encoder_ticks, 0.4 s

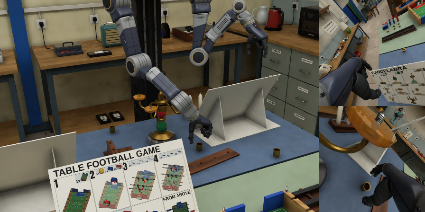R joints -19 30 5 38 37 -71 -102, 437 22 64, 0 0 -100, -25 97 0, 73, tips 15 3 124, 24 91 126, 6 91 125, -10 40 66, -22 39 59. L joints -11 12 68 134 8 -106 -27, 303 401 367, 1 0 -100, -88 -47 0, 43, tips 15 -7 124, 15 -87 126, 6 -44 74, -10 -40 66, -21 -39 60. Torso joints 835. Base. Camera 1670 -657 811, -86 34 -39, 38 92 -3
1827,2389,2099,2481,2467,1235,884,73,15,3,124,24,91,126,6,91,125,-10,40,66,-22,39,59,1923,2183,2825,3573,2142,842,1736,43,15,-7,124,15,-87,126,6,-44,74,-10,-40,66,-21,-39,60,835,0,0,2048

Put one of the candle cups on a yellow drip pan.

1833,2435,2107,2338,2481,1307,816,48,15,15,124,24,76,126,6,78,125,-10,40,65,-21,39,59,1923,2183,2826,3574,2142,842,1737,43,15,-7,124,15,-87,126,6,-44,74,-10,-40,66,-21,-39,60,835,0,0,2048
